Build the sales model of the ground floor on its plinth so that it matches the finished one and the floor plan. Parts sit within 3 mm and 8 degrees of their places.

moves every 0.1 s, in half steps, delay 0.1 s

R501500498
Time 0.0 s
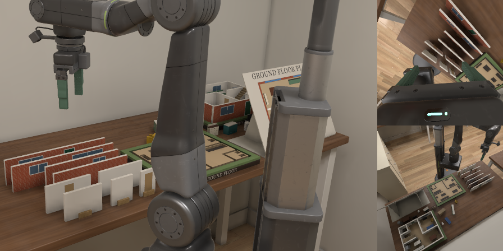C520 R432595534500600500509500600110e500524472

R501494498
R500480500e500482500
R500462500e500464500
R501452498e500456500
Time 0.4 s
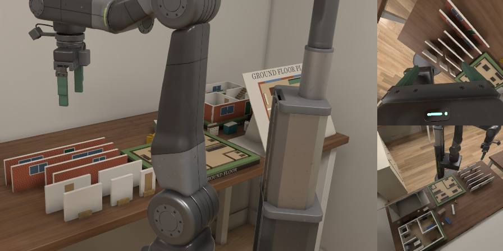C520 R432592534500600500509500600110e500523472

R501452498e500458500
R501456498e500458500
R501468498e499458502
Re499474502
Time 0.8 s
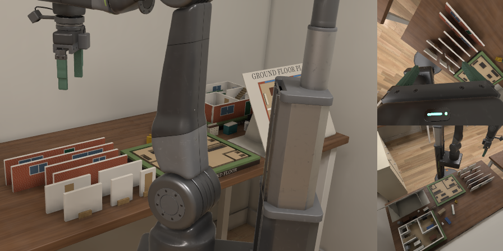C520 R432582534500600500509500600110e500511472

hold
hold
R500496500
hold
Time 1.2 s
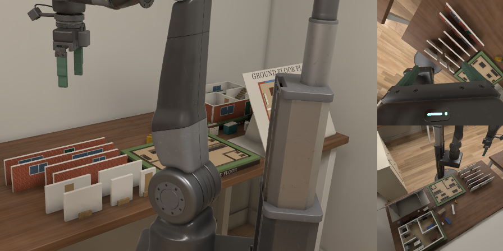C520 R432582534500600500509500600110e500510472

B500499499
B496493490
B488482473
B479470455
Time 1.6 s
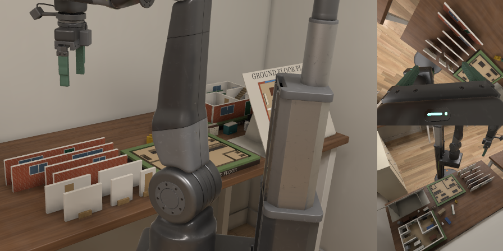C520 R434581537500600500511500599110e500510474

B474462443
B472460439
B474462442
B479469453
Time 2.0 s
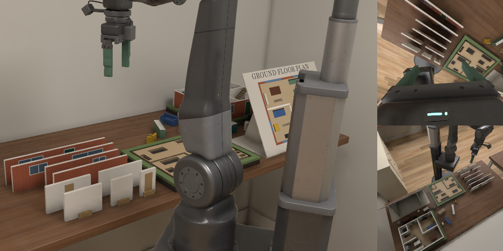C520 R461582566500600500527500596110e513510490

B487480470
B494491486
B496490485
B493479471
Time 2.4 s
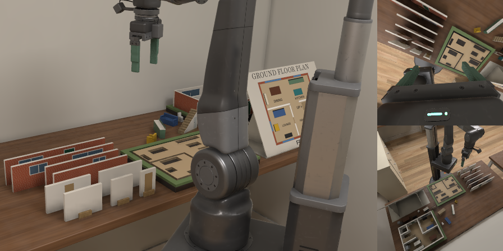C520 R475581577500600500535500594110e523510499

B488465454
B485456443
B484454439
B485457443
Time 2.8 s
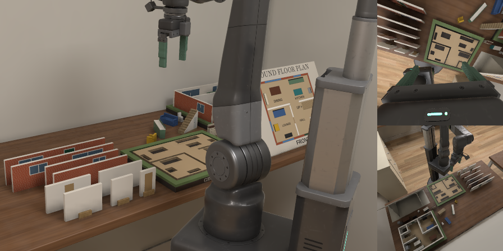C520 R498581598500600500548500588110e533510512

B487466454
B492478470
B497490486
B500488485
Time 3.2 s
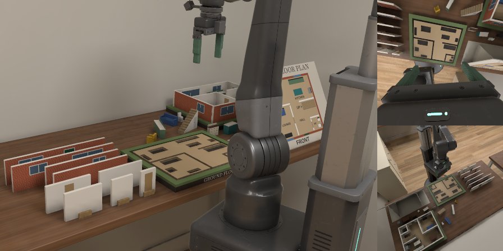C520 R521581612500600500558500581110e547510524

R496500498 B499475470
B498459453
B496450443
B496449441
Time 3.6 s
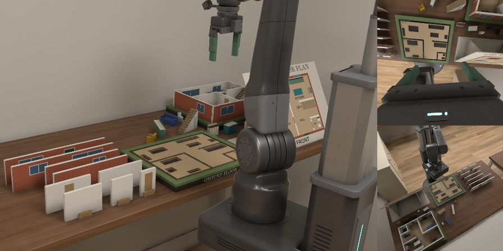C520 R538581625500600500566500575110e554510533

B497454446
B498466459
B499481477
B500490493
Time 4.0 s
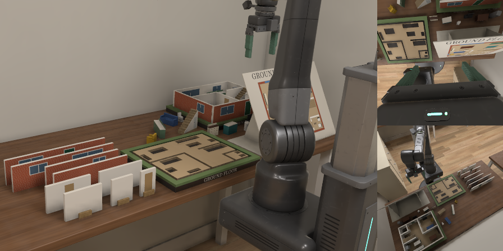C520 R567582641500600500576500565110e571510549

B502484501
B503469502
B505454501
B505448500
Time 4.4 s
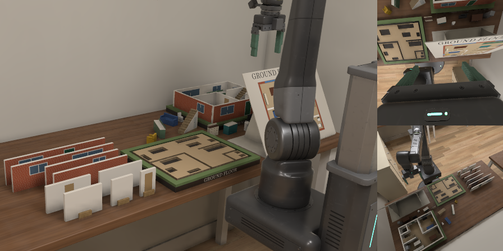C520 R573581647500600500576499565110e577510554

B505449500
B504458500
B503471500
hold
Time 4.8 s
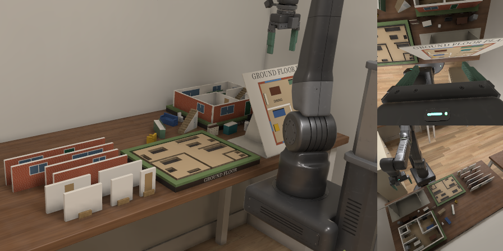C520 R588582663500600500576500565110e591510569

hold
hold
hold
hold
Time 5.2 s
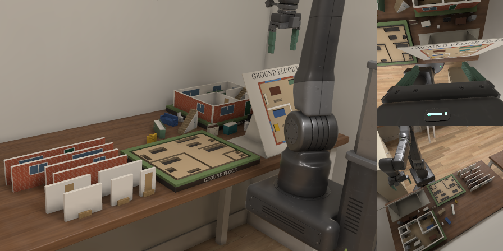C520 R588581663500600500576500565110e593510571

hold
hold
E502500
E515500
E541501
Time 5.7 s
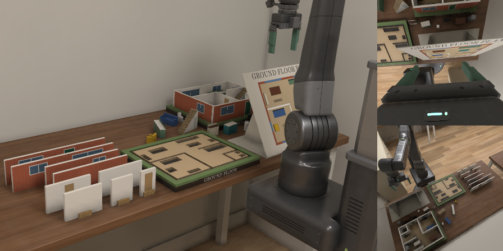C520 R589581663500600500576500565110e593510572

E575502
E607502
E632503
E647503
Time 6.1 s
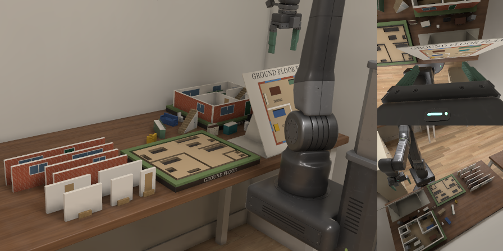C520 R589581663500600500576500565110e593510572

E650503
E642503
E622502
E593502
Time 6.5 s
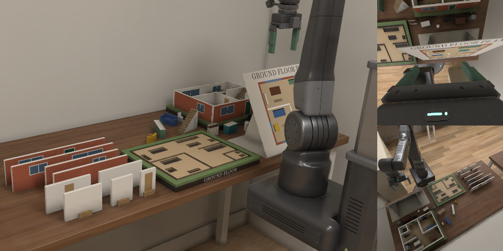C520 R589581663500600500576500565110e593510572

E557501
hold
hold
hold
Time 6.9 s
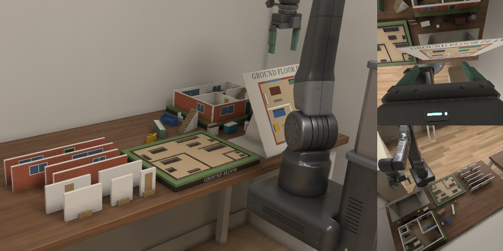C520 R589581663500600500576500565110e593510572

hold
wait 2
R488504504500484500500
R473512510500464500460
R451524518500440500460
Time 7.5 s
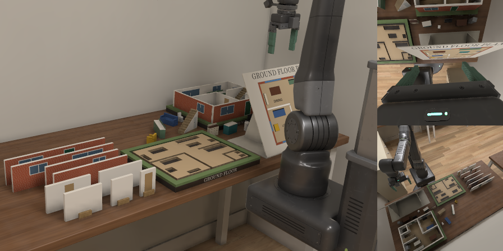C520 R587582664500600500571500571110e593510572

R436534521500420500460
R427538525500408500500
R425540526500406500460
R427538528501406502466
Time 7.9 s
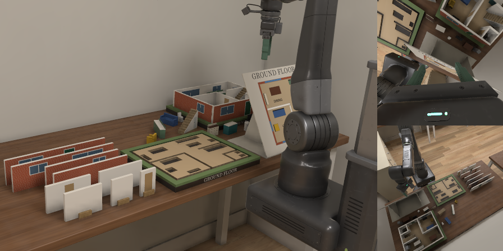C520 R573589669501600500518500598065e590511579

R431538524501410502500
R445544520501428502500
R457554516500446500500
R468580510500458500500
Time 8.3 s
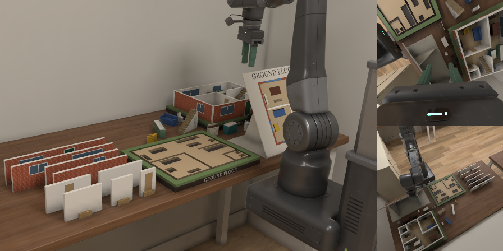C520 R560599674500600500460500592042e584513588

R474604509501466502500
R479614508501470502500
R481616508500470500500
R481618508500474500500
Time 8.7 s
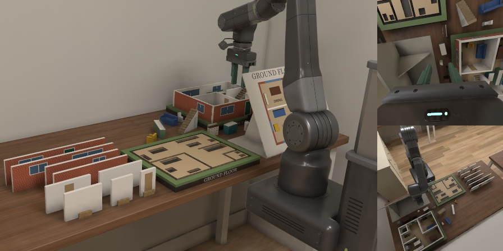C520 R554621676500600500438501578042e578516598

R483620507501478502500
R490610503501486502500
R497592500
R500562497
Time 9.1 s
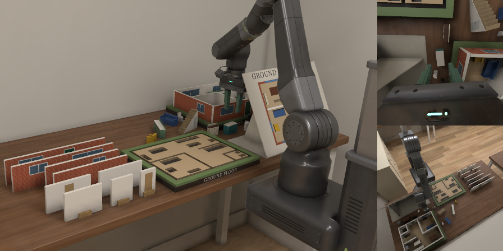C520 R551646678500600499427501569042e570523611

R503536498
R502514499
hold
hold
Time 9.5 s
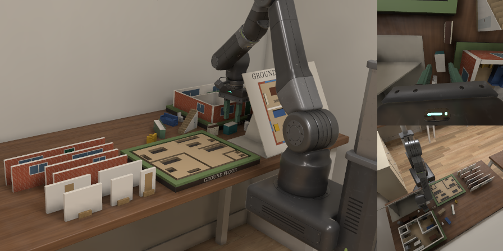C520 R552653678500600500428500569042e567527617

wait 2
R500498497
hold
R502496496
hold
R500498497
hold
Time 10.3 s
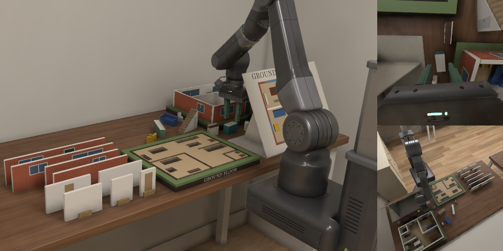C520 R552653678500600500428500569042e567526616

R499502498
R499516498
R496532498
R496534498
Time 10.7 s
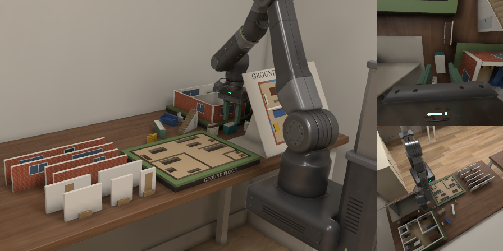C520 R551655678500600500428500569042e566527617

R499526498
R500514497
hold
hold
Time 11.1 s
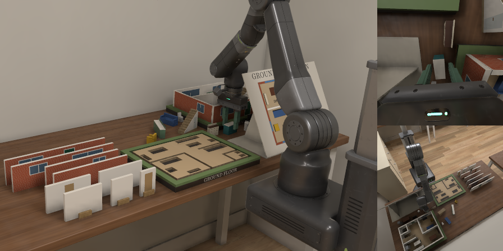C520 R551660678500600500428500569042e564530620

R502498499500498500477
hold
R500500497
hold
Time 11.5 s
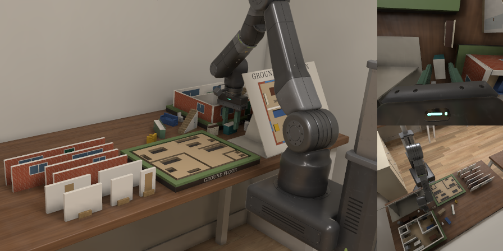C520 R551660678500600500427500568032e564530620

hold
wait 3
R499480496500502500490
R497458492
R489430481
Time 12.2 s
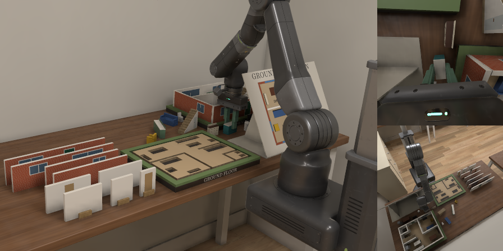C520 R551659677500600499427501569026e564529620

R479412471500502500500
R469404456
R463408445500504500500
R461410439500504500500
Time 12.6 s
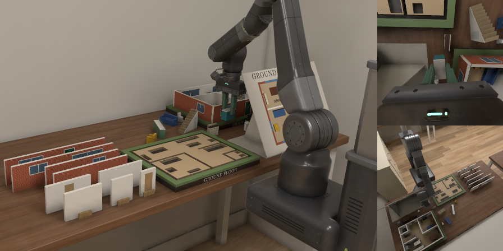C520 R546642672500600500428500570026e569521606

R459412439500504500500
R462424446
R466444453498504501500
R470476458
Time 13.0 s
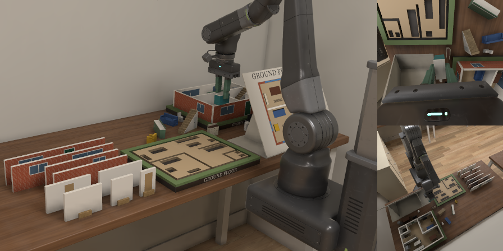C520 R538624659500600501430500572026e574515590

R470506458500504500500
R464540450500504500500
R458562441500504500500
R457576433500504500500
